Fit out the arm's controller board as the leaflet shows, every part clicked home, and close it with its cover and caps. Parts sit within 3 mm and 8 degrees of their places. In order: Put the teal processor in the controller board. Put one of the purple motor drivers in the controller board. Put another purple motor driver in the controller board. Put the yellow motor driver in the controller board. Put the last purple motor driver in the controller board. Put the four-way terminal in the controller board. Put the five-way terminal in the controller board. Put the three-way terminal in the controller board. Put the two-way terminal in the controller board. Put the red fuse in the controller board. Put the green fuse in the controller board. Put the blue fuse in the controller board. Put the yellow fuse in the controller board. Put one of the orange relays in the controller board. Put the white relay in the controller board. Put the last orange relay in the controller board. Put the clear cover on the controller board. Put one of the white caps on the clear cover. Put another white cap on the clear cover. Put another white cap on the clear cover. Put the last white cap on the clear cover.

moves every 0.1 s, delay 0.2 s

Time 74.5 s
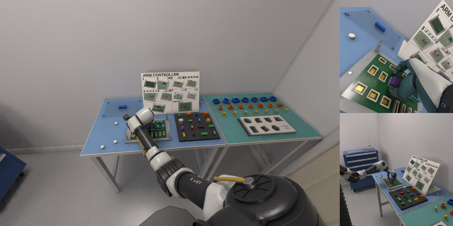C542 R468661394498600501490499599038t515521624i524573625m506573625r490541565l479539559e506619297 E464540

R500496499
R500494499
R500491499
R500488499
R500484499
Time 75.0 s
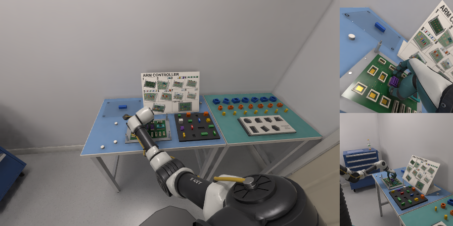C542 R468660394498600501490499599037t515521624i524573626m507573625r490540566l479539559e506619297 E464540

R500482499
R503481499
R507481500
R516486501
